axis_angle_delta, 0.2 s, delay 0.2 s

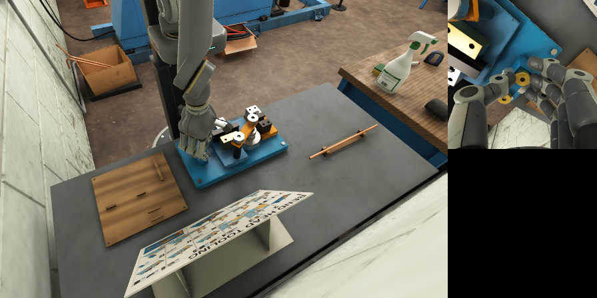R 542 -131 128, 0 1 -100, 57 -82 -1, 22, tips 0 -23 176, 30 16 176, 0 22 178, -30 16 177. Base. Camera 967 -287 729, -51 29 -81, 47 88 2

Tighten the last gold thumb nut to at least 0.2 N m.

position: -0.1 -0.3 -0.1; rotation: -0.01 0.00 -1.00 51.7; gripper: 0.7; thumb: 0.0 0.8 -0.2; index: 0.0 0.1 0.1; middle: 0.0 -0.5 -0.1; ring: 0.0 0.2 0.1
base: 0.0 0.0 0.0
